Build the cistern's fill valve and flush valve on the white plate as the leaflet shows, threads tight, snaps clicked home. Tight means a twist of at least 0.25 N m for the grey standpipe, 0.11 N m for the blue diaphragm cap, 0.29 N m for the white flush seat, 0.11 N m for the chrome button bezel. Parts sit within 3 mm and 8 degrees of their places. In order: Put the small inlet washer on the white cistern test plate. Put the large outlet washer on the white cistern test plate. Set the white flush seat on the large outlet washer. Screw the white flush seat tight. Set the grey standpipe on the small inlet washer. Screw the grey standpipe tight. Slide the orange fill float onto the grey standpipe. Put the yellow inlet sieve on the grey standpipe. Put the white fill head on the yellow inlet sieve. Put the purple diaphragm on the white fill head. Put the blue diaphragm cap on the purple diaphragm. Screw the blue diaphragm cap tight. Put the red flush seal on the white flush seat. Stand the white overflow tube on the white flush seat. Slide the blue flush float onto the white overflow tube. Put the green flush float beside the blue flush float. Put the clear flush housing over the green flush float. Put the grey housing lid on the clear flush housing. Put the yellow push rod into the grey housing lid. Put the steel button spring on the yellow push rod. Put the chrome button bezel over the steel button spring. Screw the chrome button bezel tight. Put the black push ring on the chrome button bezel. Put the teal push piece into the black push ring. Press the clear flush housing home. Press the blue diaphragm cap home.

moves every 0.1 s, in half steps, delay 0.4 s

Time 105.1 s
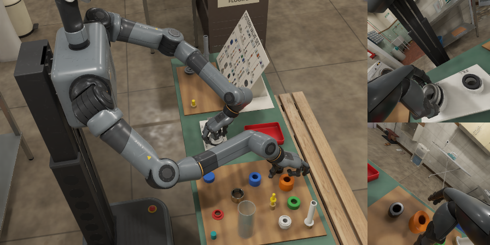C545 R573809486500600499599501516096t517487622i529606624m506607624r487540567e465753448 L510816541501600501594499535050t518487623i527420625m506420624r487458556e470733595

hold
L500498497500498500500t499487498i500506499m500506499r500499500
L500500497500492500500t500497500i500501500m500501500r500499500e502492506
L500500497499480498500t500501500i500499500m500499500r500501500
L500500497499464498500t500501500i500499500m500499500r500501500
L499500498500432500500t500502500i500498500m500498500
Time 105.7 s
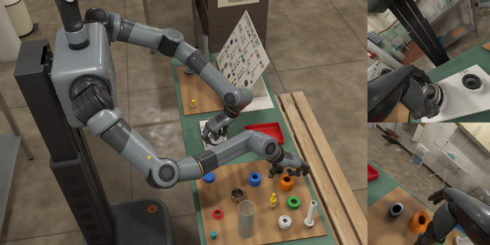C545 R573809486500600499599501516096t517487622i529606624m506607624r487540567e465753448 L510816541501600501594499535050t518487623i527420625m506420624r487458556e470733595

L498500501500406500500t500502500i500498500m500497500
R500498503 L498500504500394500500t500506500i501493500m500493500r500500503e455504603
R498498504 L496500505499392498500t500507500i501494500m500495500r500501505
L498500504499396498500t500505500i500496500r500501505
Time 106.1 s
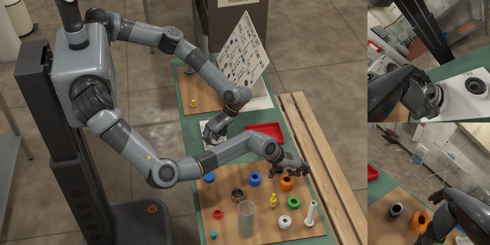C545 R573809486500600499599500516096t517487622i529606624m506607624r487540567e465753448 L511816540501600501588498548054t518489623i527418625m506418624r487458556e470733599

L497500502499404498500t500501500m500499500r500501506
L497500500497410500500r500500505e445522551
L498500497497414500500r500500504
L498500497499416498500e426574513
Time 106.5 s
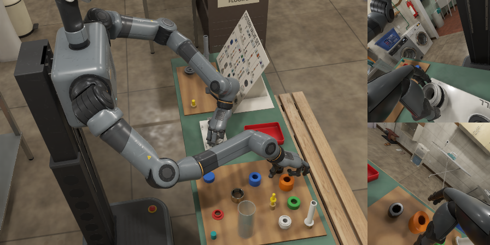C545 R573809486500600499599501516096t517487622i529606624m506607624r487540567e465753448 L512816541500600503532497595065t517494623i527412625m506412624r487459559e462734619

R499498498 L497500495499410496500r500500501
L496500498499400496500
L499500498500394497500
L502500499500390497500e439586423
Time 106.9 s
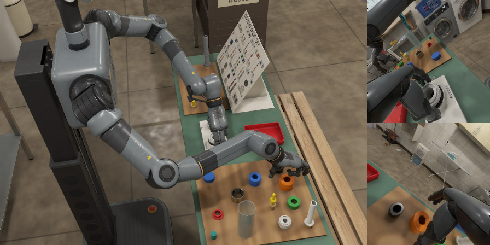C545 R573809486500600499599501516096t517487622i529606624m506607624r487540567e465753448 L512816542498600502465497594067t517495623i527411625m506412624r487459565e451738630

L502502499500388497500
L500502500503390498500
L500502500503390498500e492542388
L500500500502394499500e514522398
